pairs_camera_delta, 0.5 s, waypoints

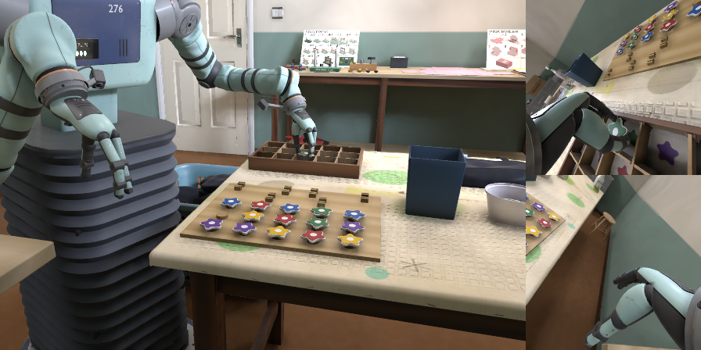R -218 6 578, 0 95 32, 77 21 -61, 81, tips 13 -10 103, 18 89 104, 3 89 105. L 111 -61 1133, 1 95 32, -62 -24 75, 19, tips 13 -17 105, 13 -60 105, 5 -38 53. Base. Camera 364, 0 -95 -32

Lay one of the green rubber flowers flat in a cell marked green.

R: position x=+0 y=+0 z=+0 rotation rx=+0.0 ry=+0.0 rz=-0.1 | L: position x=-1 y=+0 z=-1 rotation rx=+0.1 ry=+0.3 rz=-0.2 grip=-15 thumb thumb_x=+1 thumb_y=-8 thumb_z=-1 index index_x=+1 index_y=+7 index_z=-1 middle middle_x=+0 middle_y=+0 middle_z=+0 | base forward=+0 left=+0 turn_left=+0.0
